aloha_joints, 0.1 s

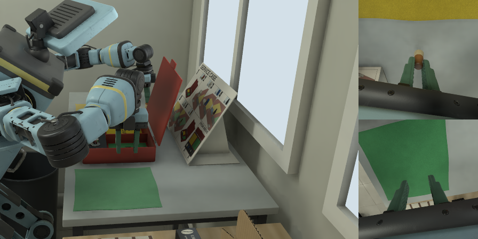R joints 137 66 -84 124 -74 102 -30, 407 -299 971, 0 0 -100, 100 0 0, 39. L joints 115 58 -71 95 84 -95 23, 566 357 906, 14 -3 -99, 23 97 0, 15. Torso joints 331. Base. Camera 275 -1501 1533, 22 91 -36, 98 -20 7
[2.000, 1.008, -1.245, 1.665, 1.460, -1.658, 0.401, 0.14, 2.384, 1.148, -1.473, 2.166, -1.297, 1.784, -0.522, 0.36, 0.331, 0.000, 0.000, 0.000]

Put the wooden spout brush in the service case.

[2.033, 1.030, -1.211, 1.728, 1.511, -1.721, 0.387, 0.10, 2.384, 1.149, -1.472, 2.167, -1.296, 1.784, -0.522, 0.36, 0.331, 0.000, 0.000, 0.000]
